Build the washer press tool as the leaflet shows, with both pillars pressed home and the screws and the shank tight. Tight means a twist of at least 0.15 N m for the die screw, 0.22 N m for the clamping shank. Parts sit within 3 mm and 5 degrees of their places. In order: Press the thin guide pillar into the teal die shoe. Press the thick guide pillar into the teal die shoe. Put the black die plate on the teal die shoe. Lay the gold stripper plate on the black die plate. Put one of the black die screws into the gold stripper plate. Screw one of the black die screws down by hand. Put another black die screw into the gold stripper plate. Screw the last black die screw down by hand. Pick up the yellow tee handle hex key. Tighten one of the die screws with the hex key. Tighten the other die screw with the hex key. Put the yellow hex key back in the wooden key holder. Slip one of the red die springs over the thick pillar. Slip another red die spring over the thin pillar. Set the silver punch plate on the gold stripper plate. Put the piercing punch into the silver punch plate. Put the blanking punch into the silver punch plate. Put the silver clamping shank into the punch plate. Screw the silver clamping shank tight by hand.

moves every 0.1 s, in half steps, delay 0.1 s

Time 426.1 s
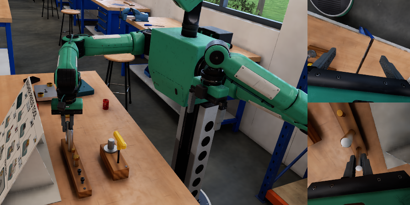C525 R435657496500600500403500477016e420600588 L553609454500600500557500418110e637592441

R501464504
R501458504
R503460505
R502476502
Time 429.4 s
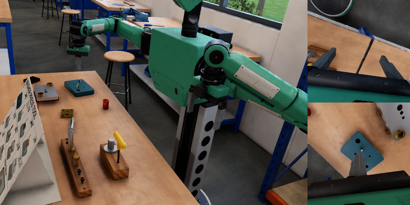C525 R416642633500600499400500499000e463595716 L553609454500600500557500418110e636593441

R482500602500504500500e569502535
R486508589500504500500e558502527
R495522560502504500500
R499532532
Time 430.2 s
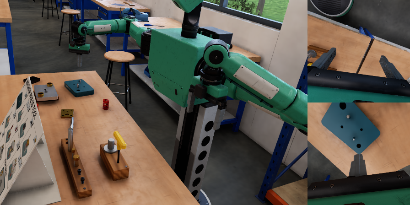C525 R412649657500600500400500502000e478595723 L553609454500600500557500418110e636593441

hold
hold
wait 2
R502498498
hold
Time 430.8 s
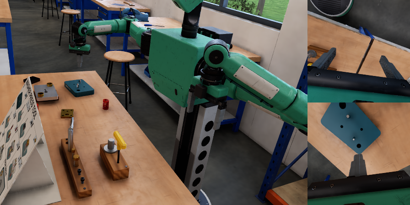C525 R412649657500600500400500503000e478595723 L553609454500600500557500418110e636593441

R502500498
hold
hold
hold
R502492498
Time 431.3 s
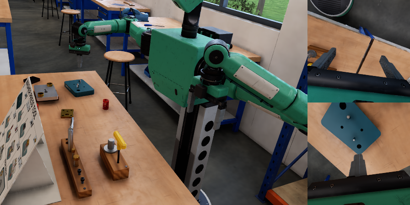C525 R412649657500600500400500502000e478595722 L553609454500600500557500418110e636593441

R506488491498500500538
R510490465492498499500
R512496439488496498500
R513502415484496498500
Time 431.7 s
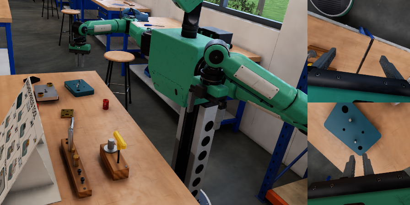C525 R413648651501600496400501501038e475595721 L553609454500600500557500418110e636593441

R516508399480496497500
R516516387476494498500
R517518381476494498500
R519518379476494498500
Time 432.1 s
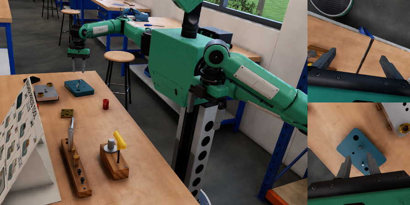C525 R416650628503598481400503497038e463595716 L553609454500600500557500418110e636593441

R519516379476494498500
R521512380474494498500
R521510382474496498500
R520510384476496498500e435504447
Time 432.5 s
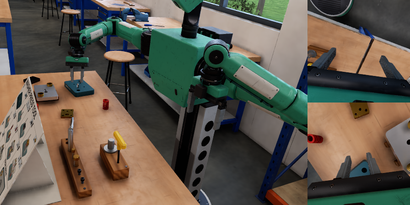C525 R420654601506593464400504492038e449596706 L553609454500600500557500418110e636593441

R520510384476494498500e436500443 Le502494502
R518512385474494500500e437504439
R514514385474496500500
R512514384476496500500
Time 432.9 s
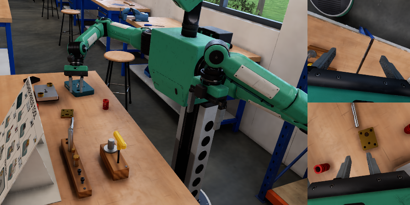C525 R424657576509585449401503488038e435597693 L553609454500600500557500418110e637593441

R512514384476496500500
R513514389476496500500
R514516399478496501500
R510526423484498501500
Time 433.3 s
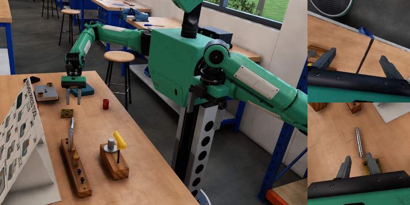C525 R427660551512575435401502484038e424603676 L553609454500600500557500418110e637593441

R508534451488500502500e481520456
R504530476
R501522494
R502512502
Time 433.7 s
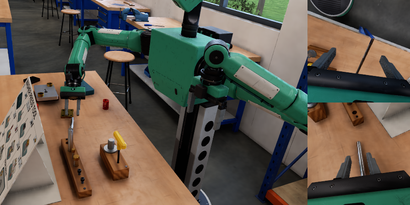C525 R429667541512571430401500483038e421606670 L553609454500600500557500418110e637592441

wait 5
R500498502
hold
hold
hold
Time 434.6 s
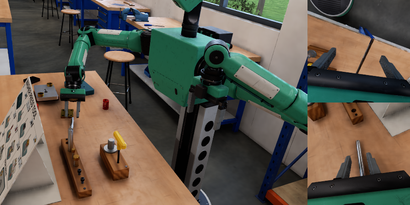C525 R429668541512571430401500483038e421606670 L553609454500600500557500418110e637592441

R501510504
R499522504
R499528504
R500528502
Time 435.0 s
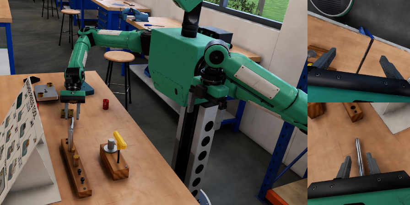C525 R428673542512571430401500483038e421608670 L553609454500600500557500418110e637592441

R502524502
R504520501
R502512500
hold
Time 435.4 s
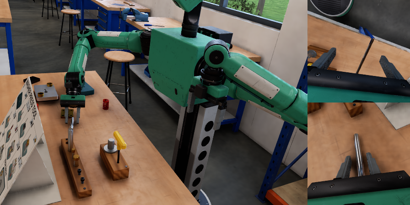C525 R428677541512571430401500483038e421610669 L553609454500600500557500418110e637592441

hold
R502498502500500500462
hold
hold
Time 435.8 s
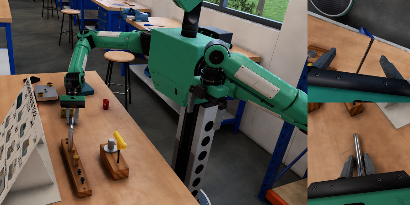C525 R428677541512571430401500483015e421610669 L553609454500600500557500418110e637592441

hold
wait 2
R502486502
R500474502502500500500
R498458498510500502500
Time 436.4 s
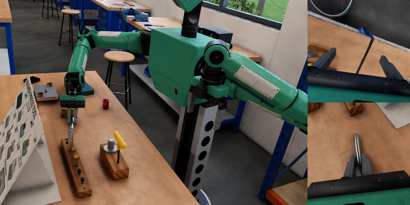C525 R428675542512571431401500483015e421609669 L553609454500600500557500418110e637592441

R499448492520500501500e482464471
R502452488534500503500
R500464488544500505500
R500474488548502505500
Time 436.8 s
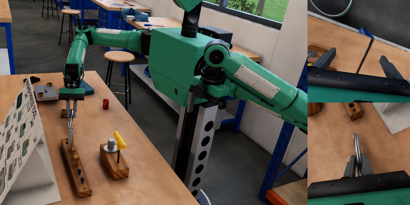C525 R428665539510586450401502484015e416601658 L553609454500600500557500418110e637592441

R500480488547502507500
R502484488547502507500
R504484488550502506500
R504484488550500506500e494458384
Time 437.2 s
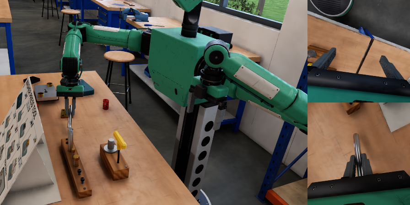C525 R428662537505598479401502486015e412592636 L553609454500600500557500418110e637592441

R502484488549500508500e500460385 Le496502497
R502484488547502507500e508468386
R504484488547502507500
R503486492550500506500
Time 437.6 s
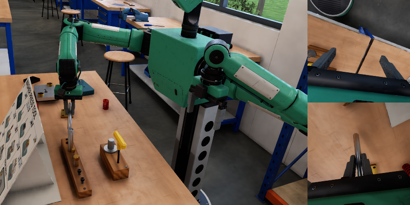C525 R428659534500598521401502488015e413585612 L553609454500600500557500418110e637593441

R502484490548500505500
R502486490547502507500e533486392
R502488490547502507500e544474387
R502494490543500507500e554470391
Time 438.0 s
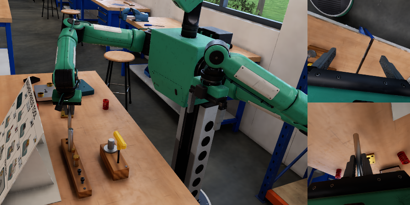C525 R429657531496586551401502489015e421580589 L553609454500600500557500418110e637592441

R502502490537500508500e549492406
R501508496523500506500e529512442
R500516502e512516476
R499512506
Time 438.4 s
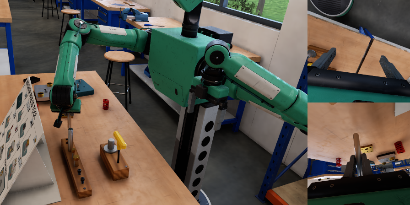C525 R429659529493571570401500490015e427580576 L553609453500600500557500418110e637592441

R501502504500500500500
R502496502
hold
R500498502
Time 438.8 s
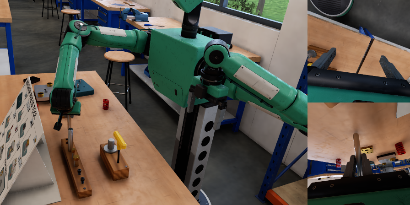C525 R429659529493571570401500490015e428581576 L553609454500600500557500418110e637593441

R500504500
R500510498
R500510498
R500508500
